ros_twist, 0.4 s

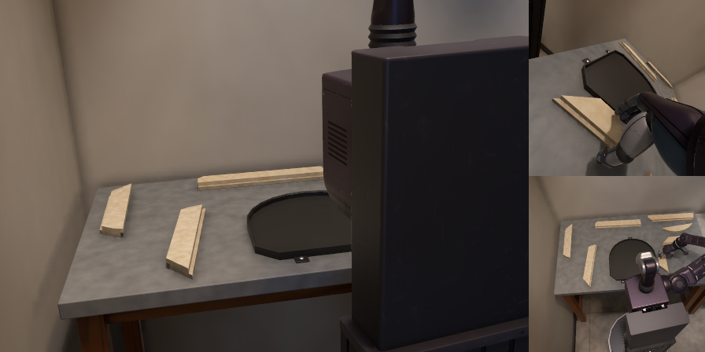R 382 -264 46, 0 -1 -100, 15 99 -1, 62, tips 13 2 104, 18 76 106, 3 76 105, -10 77 102, -23 76 91. Base. Camera -690 406 527, 91 -26 -32, -29 -96 -5

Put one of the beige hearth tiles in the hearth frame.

twist: {linear: {x: -0.033, y: 0.047, z: -0.007}, angular: {x: 0.00, y: 0.00, z: -0.04}}
gripper: {position: 0.062}
thumb: {thumb_x: 0.000, thumb_y: 0.000, thumb_z: 0.000}
index: {index_x: 0.000, index_y: 0.000, index_z: 0.000}
middle: {middle_x: 0.000, middle_y: 0.000, middle_z: 0.000}
ring: {ring_x: 0.000, ring_y: 0.000, ring_z: 0.000}
little: {little_x: 0.000, little_y: 0.000, little_z: 0.000}
cmd_vel: {linear: {x: 0.000, y: 0.000}, angular: {z: 0.000}}
